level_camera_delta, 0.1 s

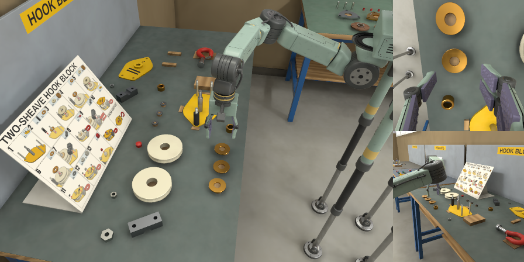R 79 681 720, 0 100 1, -98 0 18, 70. Base. Camera 1603, 0 68 73, 100 0 0

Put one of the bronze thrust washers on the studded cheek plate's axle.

R507526490499500500500 B500500500
